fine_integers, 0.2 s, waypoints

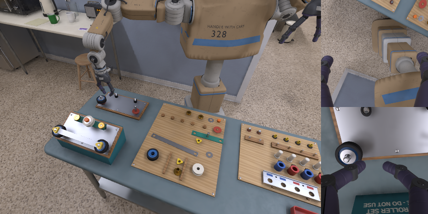R 126 -666 999, 0 0 -100, 57 83 0, 26, tips 0 -22 146, 0 20 146. L 282 201 1341, 0 0 -100, 0 -100 0, 126, tips 0 75 146, 0 -74 147. Base. Camera 915 -449 1653, -70 8 -71, 11 99 0
12591,-66572,99885,-9284,-29989,3,2566,0,-2182,14550,0,2043,14594,28199,20052,134074,-31409,-20,27,12610,0,7456,14602,0,-7403,14656,0,0,0

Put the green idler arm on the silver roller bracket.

14092,-63323,99912,-9191,-30024,23,2960,0,-2365,14654,0,2271,14700,28217,20031,134073,-31417,-21,18,12610,0,7456,14602,0,-7403,14656,0,-1,0
